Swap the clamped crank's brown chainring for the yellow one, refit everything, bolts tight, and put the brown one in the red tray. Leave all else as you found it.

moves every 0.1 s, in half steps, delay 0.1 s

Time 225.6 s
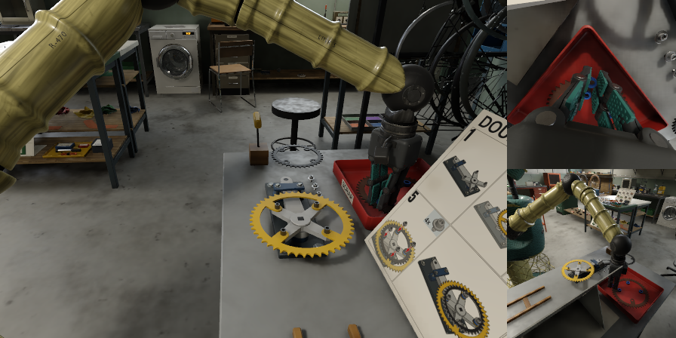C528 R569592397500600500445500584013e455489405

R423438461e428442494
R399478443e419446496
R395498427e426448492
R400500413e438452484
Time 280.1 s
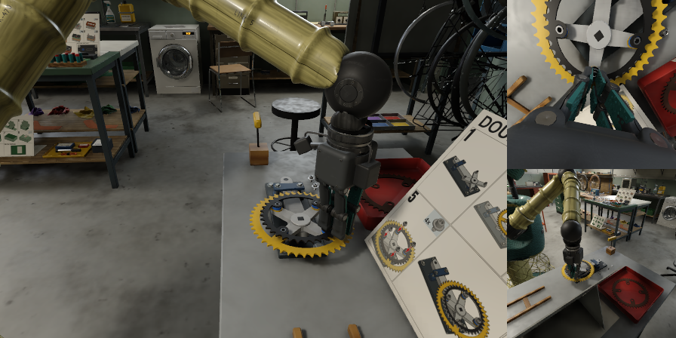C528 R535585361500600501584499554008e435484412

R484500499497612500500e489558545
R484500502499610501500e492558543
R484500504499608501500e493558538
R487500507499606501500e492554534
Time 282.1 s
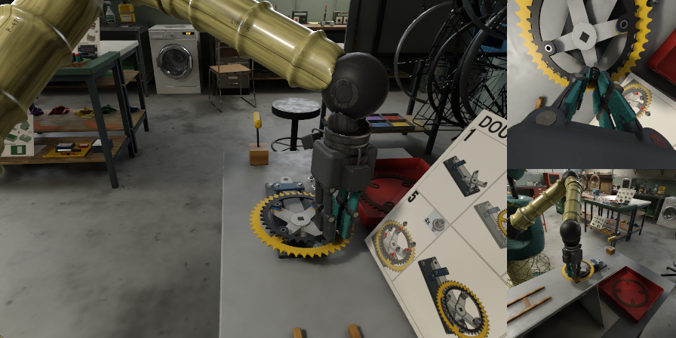C528 R534585360500600500588500548017e435485413

R509498511500384500500e504442448
R506500514500384500500e502440443
R502498516501384499500e502440438
R499498516501384499500e501440434
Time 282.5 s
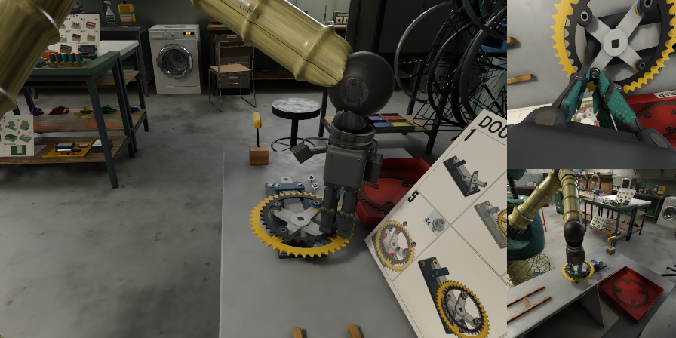C528 R536585363499600500519500598017e436472400

R496498513500384500500e504442428
R494498514500384500500e505442424
R492498511500384500500e506444417
R489498509501384499500e509446411
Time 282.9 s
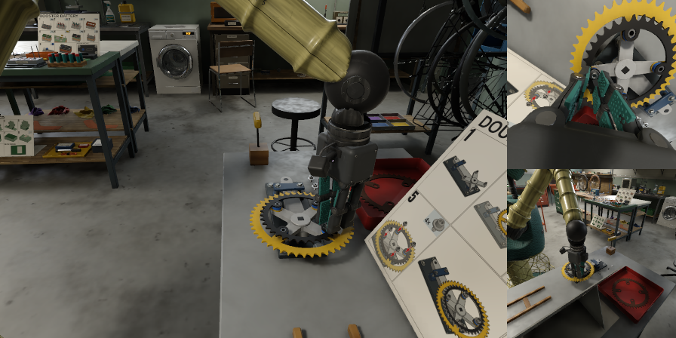C528 R535585366500600500436500576017e437459383

R487498507501384499500e512450405
R484498504500384500500e515454399
R484500502500384500500e517462397
R484500499500384500500e522466392
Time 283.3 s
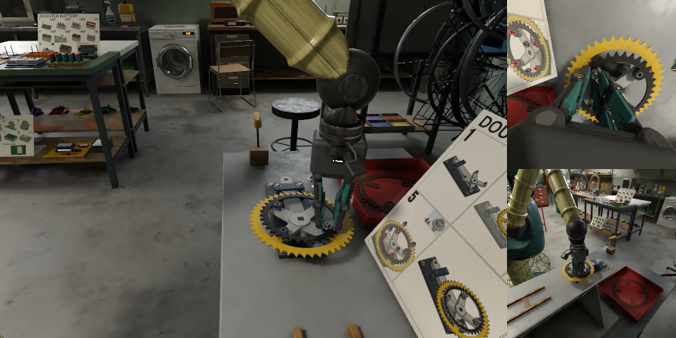C528 R532585367500600500400500498017e440449362

R486498494500386500500e524472389
R487498490500386500500e527480387
R489500489500384500500e532488385
R493498487501384501500e534496385
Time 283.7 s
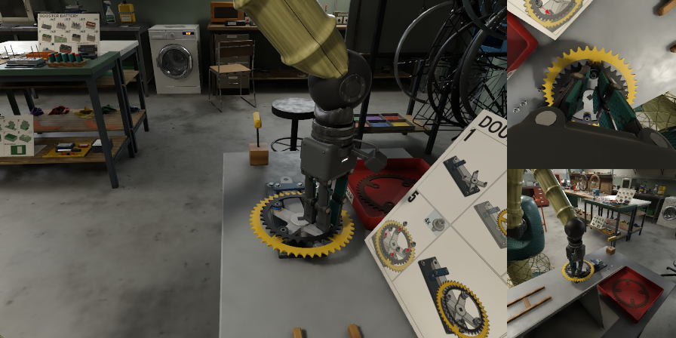C528 R530585366500600500438500422017e446445337

R496498487501398501500
R496500490500420500500
R499500496500450500500
R499498499500480500500
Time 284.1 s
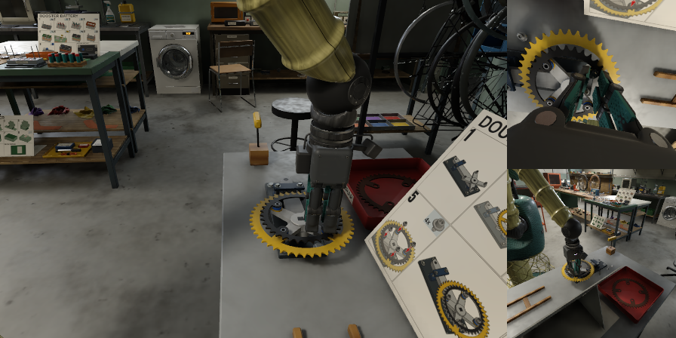C528 R529585364500600500498500400017e451445321

hold
R499500501
hold
hold
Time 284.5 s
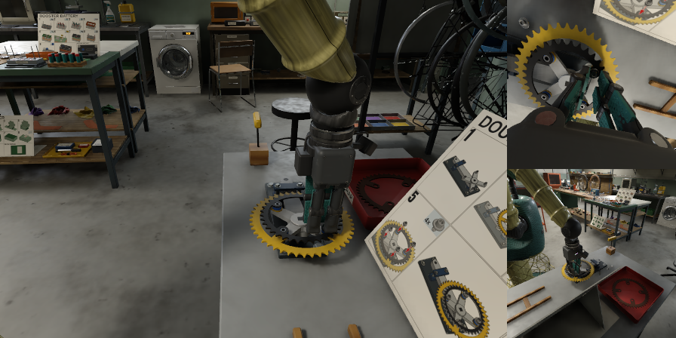C528 R529585364500600500507500400017e452446318

hold
hold
R499500501
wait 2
R499498501500506500490
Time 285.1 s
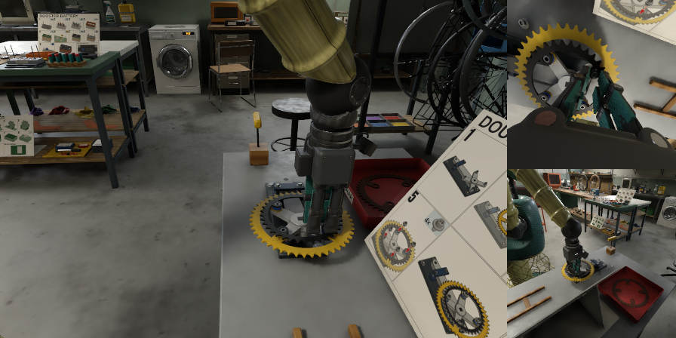C528 R529585364500600500507500400017e452446319

R499498504500534500500
R500498508500568500500e475492574
R503500511500594500500
R506500514497610500500
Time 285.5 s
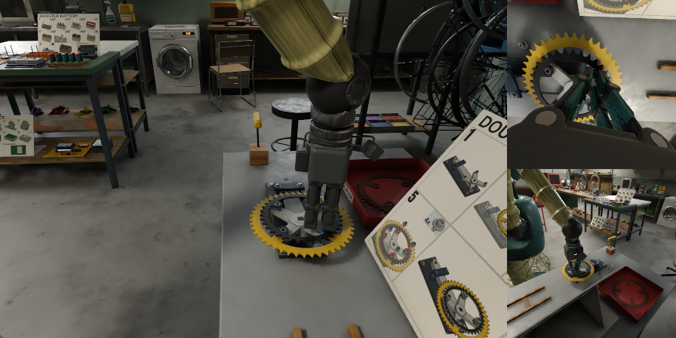C528 R529585365500600501462501407009e448445331

R509500511497616500500e466510621
R510500510499616499500e466516621
R513500507499616499500e471524618
R514500503499616499500e474530615
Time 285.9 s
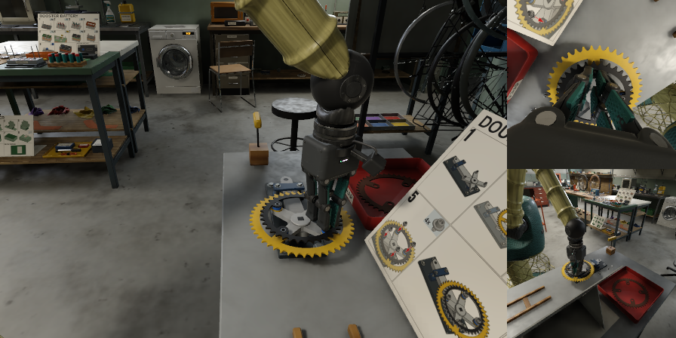C528 R531585367499600501405500470009e442448356

R514500500499616499500e476538613
R513500496499616499500e480544609
R513500493499616499500e483550603
R510500490497616500500e488554598
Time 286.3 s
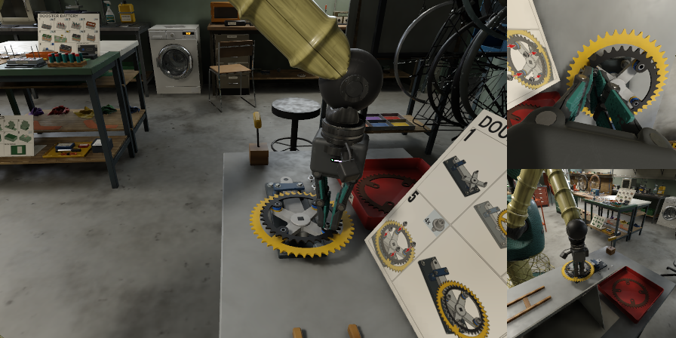C528 R535585367500600501417499555008e438457379

R508500489497616500500e491558592
R506500486499616499500e491560586
R501500484499616499500e492562582
R498502484497614500500e494564575
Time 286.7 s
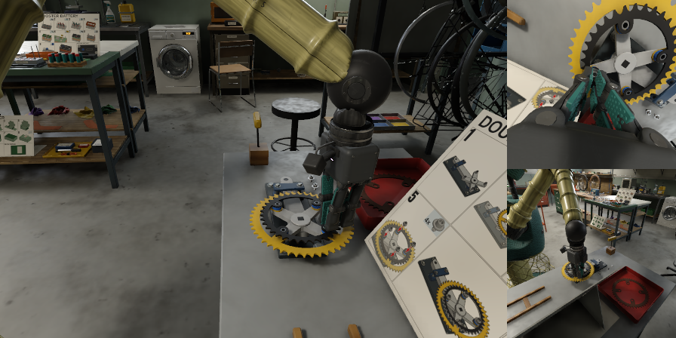C528 R536585365500600501479499598008e436466393

R494502486497614500500e494564569
R491502486497616500500e495564565
R489502489499616501500e495564562
R487502490499616501500e495564557
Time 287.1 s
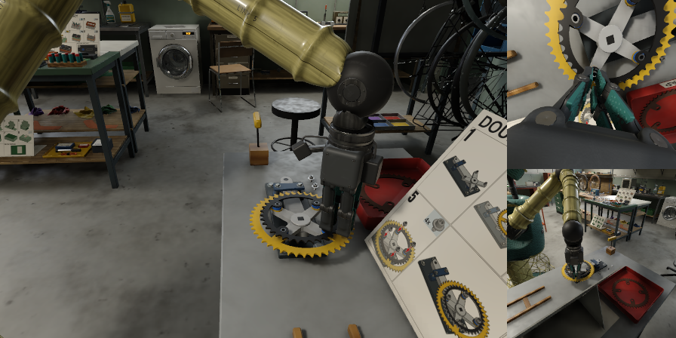C528 R535585361500600501570499571008e435482411

R486502494499614501500e492562551
R484502496497612500500e491560547
R484502499499610501500e490560544
R484502502499610501500e493560541
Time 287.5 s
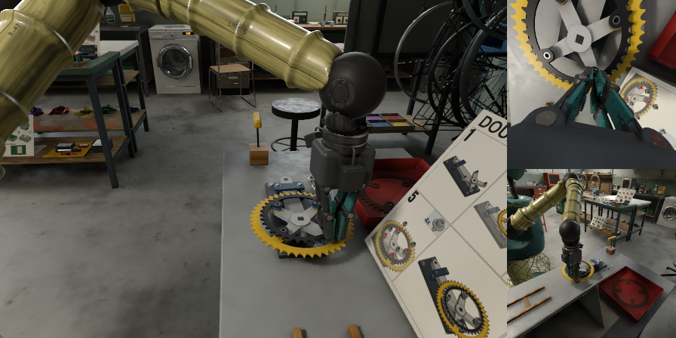C528 R532585360501600501600500493008e433495421

R486502506499608501500e492556537
R487502507499606501500e492554534
R489502509499596501500e495550528
R493502507499578501500e496538521
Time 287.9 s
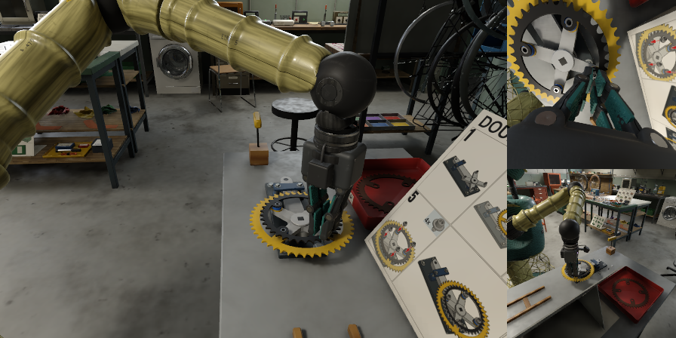C528 R530585362500600500566500425008e431506428

R494502506500550500500e497522511
Re500508503
R499502501501504501500
hold
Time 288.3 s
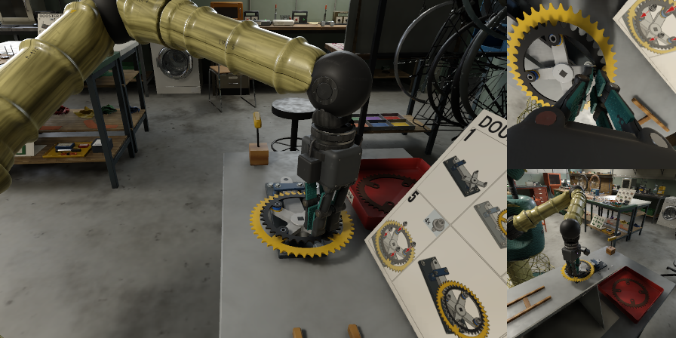C528 R529585362500600500547500411008e431509429

R500502500499498501509
R501502499499476501500
R503502494500444500500e506474486
R507502493501416501500
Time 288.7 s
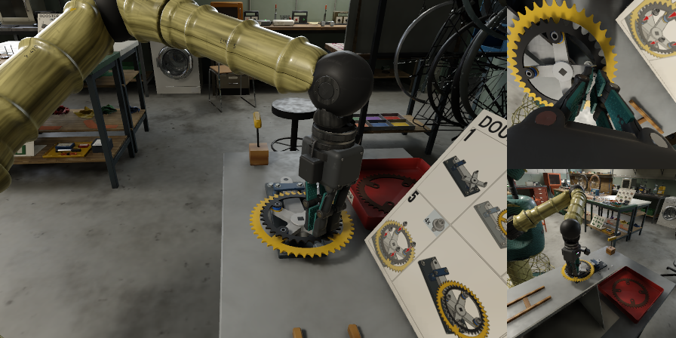C528 R530585362500600500562500422008e431507428

R510502493500400500500e510454470
R510500493500394500500e508454469
R510498496500392500500e508448466
R513496498500390500500e510444462
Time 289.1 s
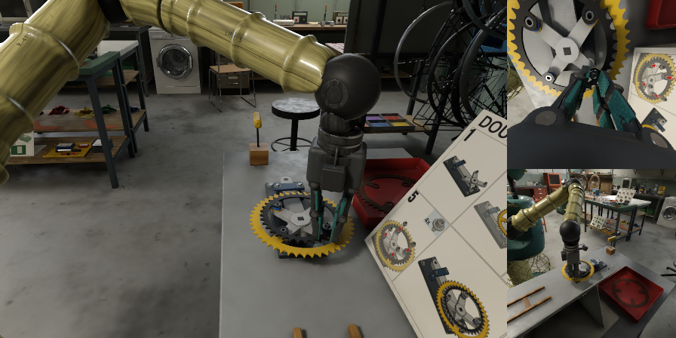C528 R532585361500600500599500489017e433496421

R514498500500388500500e508446460
R513500504500388500500e507444456
R510498507500386500500e505442452
R509498511500384500500e504442450
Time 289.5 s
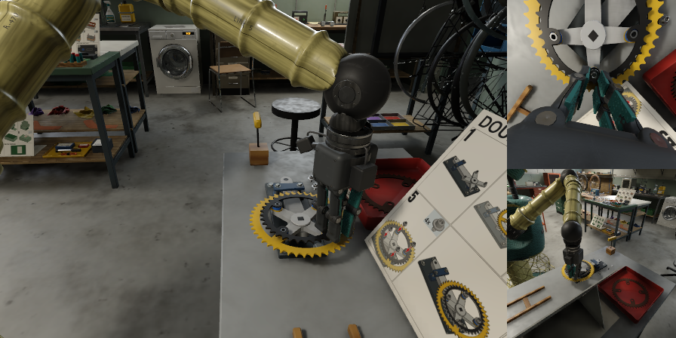C528 R535585361500600500573500568017e435484412

R507498513500384500500e504442448
R504498513500384500500e504442442
R500498514501384499500e502440438
R497498514501384499500e502440432
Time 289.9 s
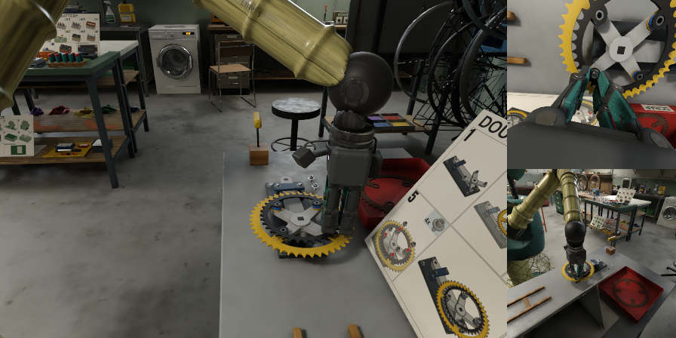C528 R536585364500600500494500600017e436471399

R494498514500386500500e504442425
R493498513500384500500e505444421
R490498510500384500500e508444415
R486498509500384500500e511446409
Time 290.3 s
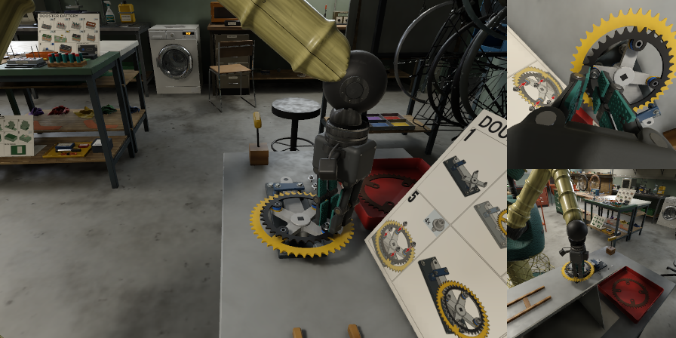C528 R535585367500600500419500559017e437459382

R485498507500384500500e513452404
R484498502500384500500e516456398
R484500499501384501500e520462394
R484500496501386501500e523470391
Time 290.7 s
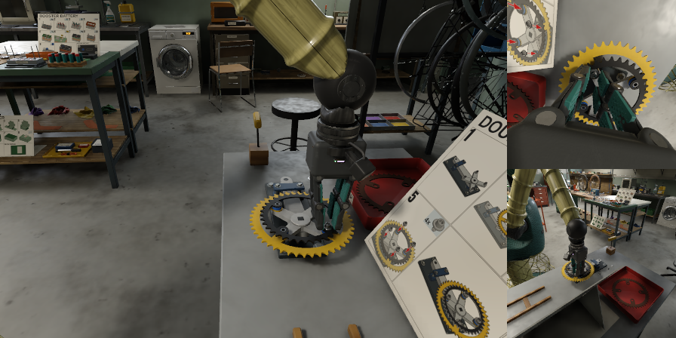C528 R532585367500600500403500474017e441449360

R487500493500386500500e526476388
R489498492500384500500e530482387
R491498489500384500500e533490387
R493500487501392501500e533498392
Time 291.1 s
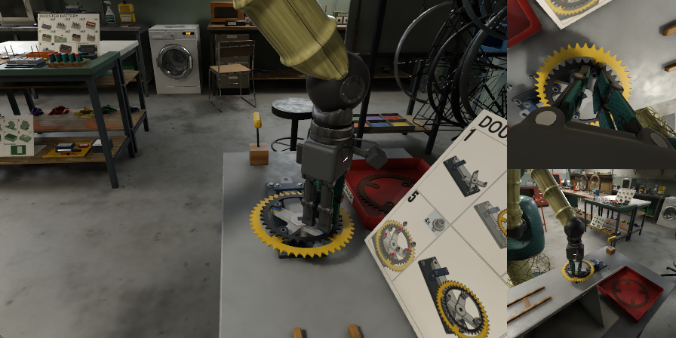C528 R529585365500600499459500409017e447445335

R497500489501412501500
R500500492500436500500
R499500496500468500500
R497498500500492500500
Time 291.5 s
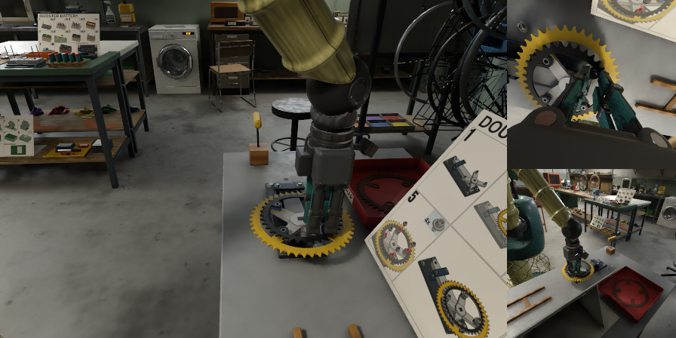C528 R529585364500600500506500400017e451446322

R499498501
hold
R499500501500512500490
R499500504500542500500
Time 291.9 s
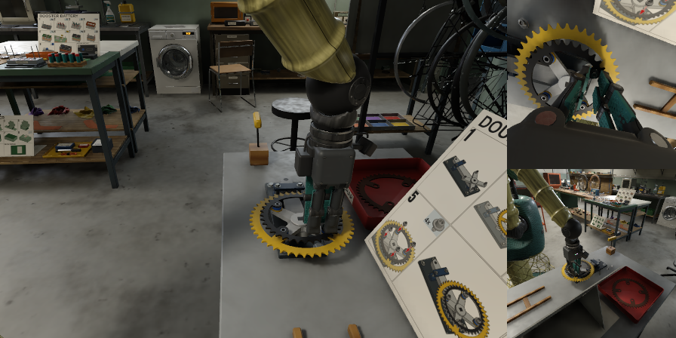C528 R529585364500600500504500400017e451446321

R499498510500574500500e474494578
R502500513500598500500e467498605
R506500514500612500500e466504615
R509500511499616499500e467512616
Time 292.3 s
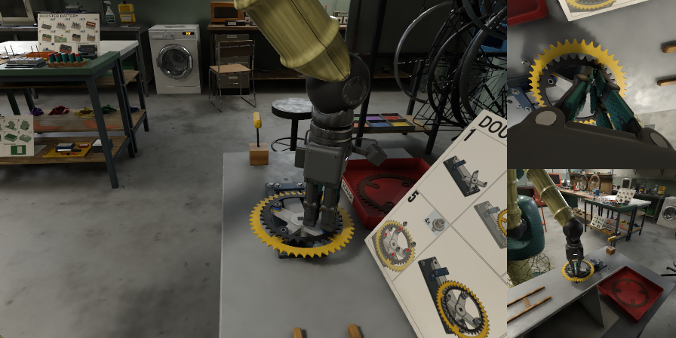C528 R530585366500600501440500420008e445445341

R511500508497616500500e471520618
R511500506499616499500e473528616
R514500503499616499500e474534615
R513500498499616499500e480542612
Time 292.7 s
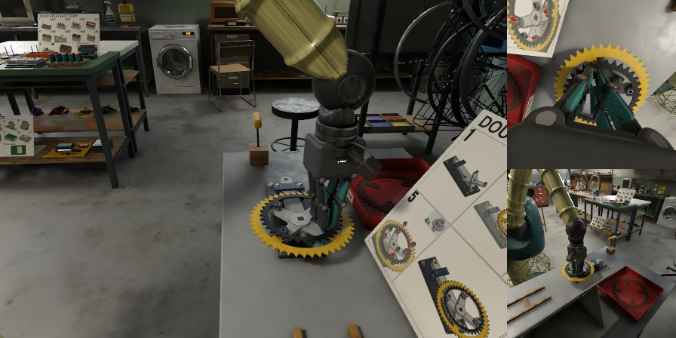C528 R532585368500600501400500496008e440451365

R513500496499618499500e483548606
R511500491499618499500e485554601
R510502490497616500500e488558598
R507500487497616500500e491560592
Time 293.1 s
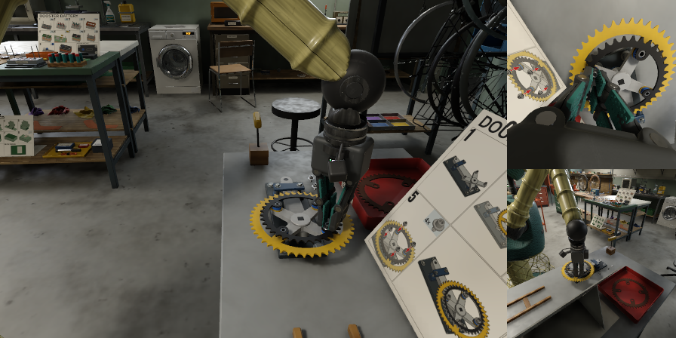C528 R535585366500600501434499575008e437461386

R504500484497616500500e492562585
R501500484499616499500e494564578
R498500484499616499500e495564574
R494500486497616500500e495564568
